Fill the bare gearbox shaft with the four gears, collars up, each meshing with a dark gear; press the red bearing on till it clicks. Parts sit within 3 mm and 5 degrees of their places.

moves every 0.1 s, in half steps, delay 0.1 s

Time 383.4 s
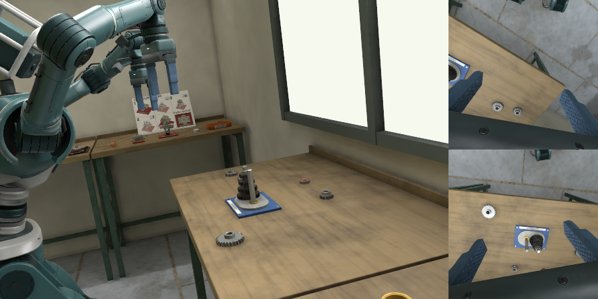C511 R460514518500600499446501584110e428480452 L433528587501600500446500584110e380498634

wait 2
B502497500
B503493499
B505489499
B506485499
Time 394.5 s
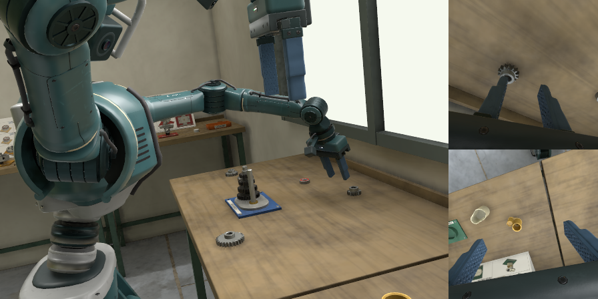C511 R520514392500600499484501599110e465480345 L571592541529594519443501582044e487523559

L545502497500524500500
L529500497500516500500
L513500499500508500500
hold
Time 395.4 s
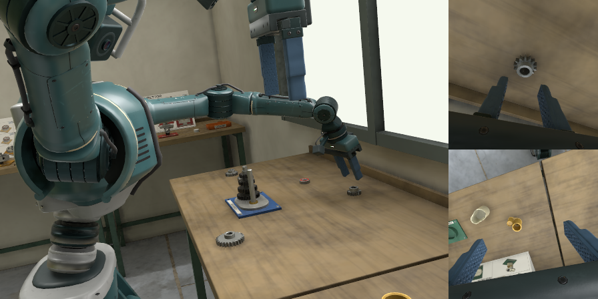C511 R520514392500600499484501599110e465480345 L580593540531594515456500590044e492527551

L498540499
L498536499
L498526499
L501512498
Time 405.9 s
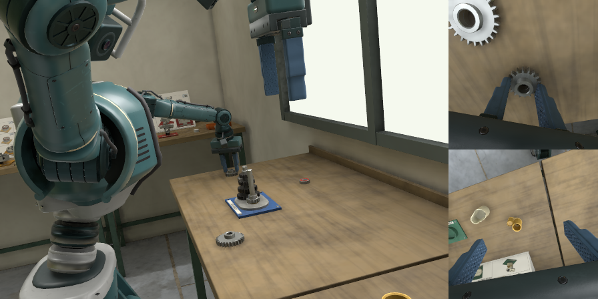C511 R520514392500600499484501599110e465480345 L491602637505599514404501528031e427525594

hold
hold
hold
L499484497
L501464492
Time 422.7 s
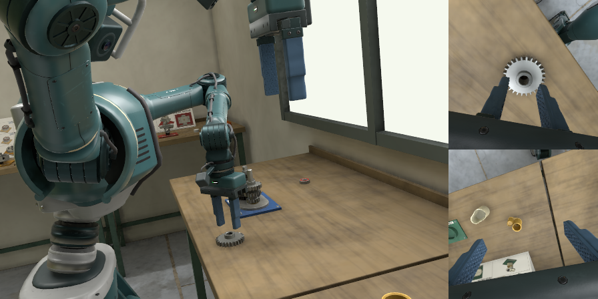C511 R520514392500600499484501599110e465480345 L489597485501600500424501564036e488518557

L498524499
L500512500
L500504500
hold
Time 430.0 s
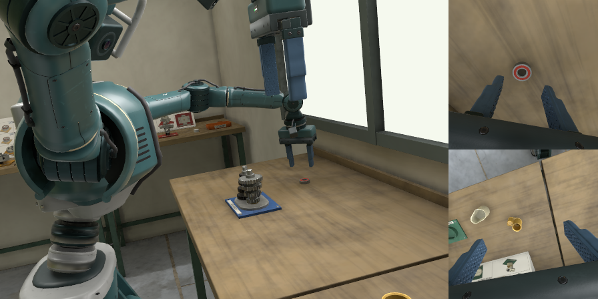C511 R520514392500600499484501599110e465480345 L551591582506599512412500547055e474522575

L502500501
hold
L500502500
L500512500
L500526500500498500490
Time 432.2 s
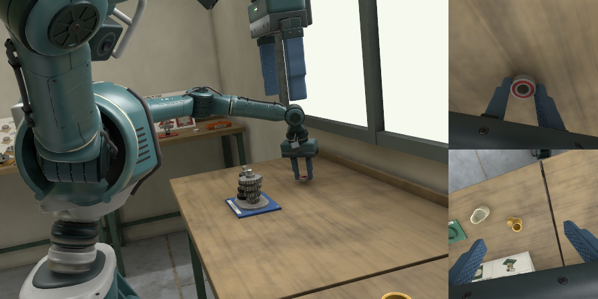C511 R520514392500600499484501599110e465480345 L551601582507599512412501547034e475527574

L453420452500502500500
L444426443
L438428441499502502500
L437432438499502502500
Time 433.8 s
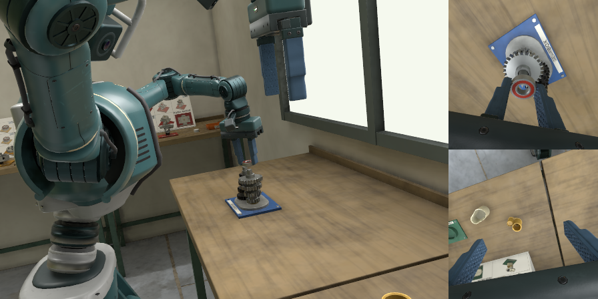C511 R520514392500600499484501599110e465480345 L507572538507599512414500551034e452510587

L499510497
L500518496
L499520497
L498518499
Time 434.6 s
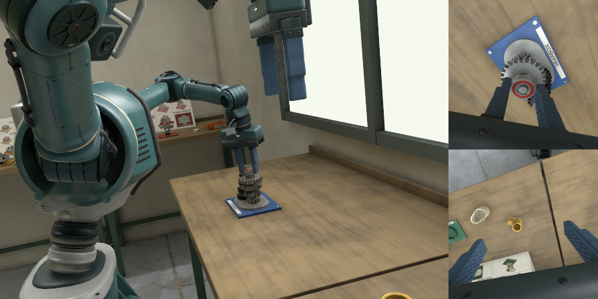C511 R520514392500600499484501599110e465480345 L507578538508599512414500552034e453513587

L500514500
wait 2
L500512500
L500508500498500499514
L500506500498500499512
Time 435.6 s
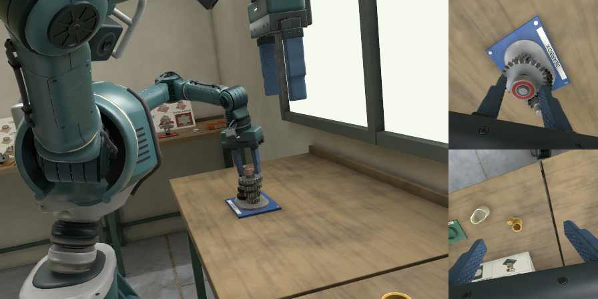C511 R520514392500600499484501599110e465480345 L507579538508599512414501551046e453513587

L500470500
L497446497
L494424493500500500509e496470494
L483418484e494462493
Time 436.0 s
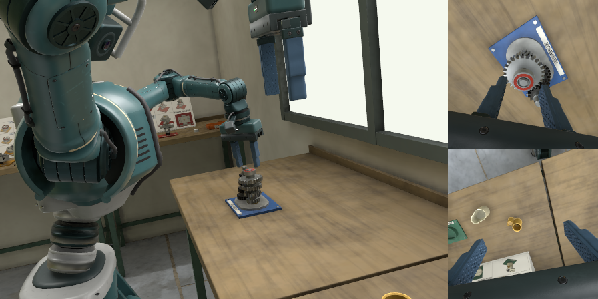C511 R520514392500600499484501599110e465480345 L507572538508599512414501551046e452511587

L473426476
L473448476
L483468484
L492484494
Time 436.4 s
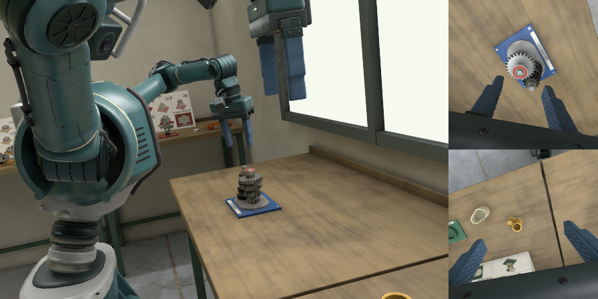C511 R520514392500600499484501599110e465480345 L502556533509599512414501552055e451504586

L498496499
hold
hold
hold
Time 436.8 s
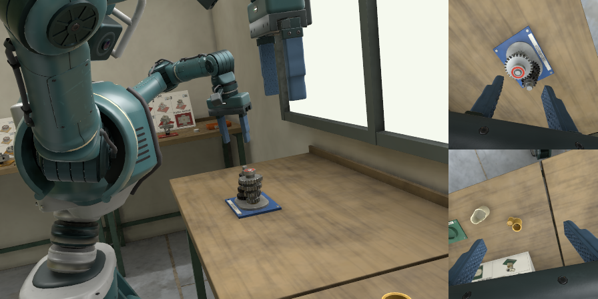C511 R520514392500600499484501599110e465480345 L501554532508599512414501552055e451504586

hold
hold
hold
hold
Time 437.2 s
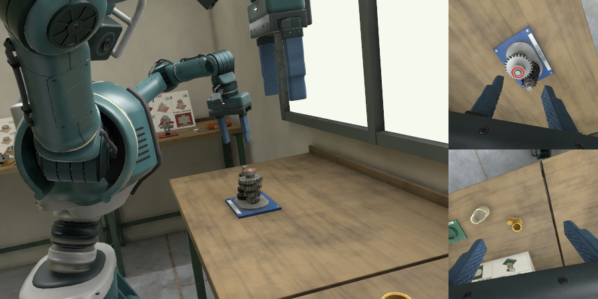C511 R520514392500600499484501599110e465480345 L501554532508599512414501552055e451504586

hold
hold
hold
hold
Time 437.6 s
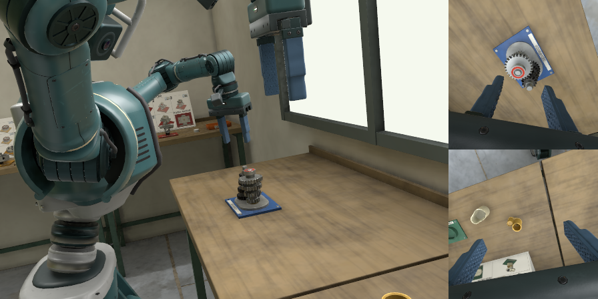C511 R520514392500600499484501599110e465480345 L501554532508599512414501552055e451504586

done
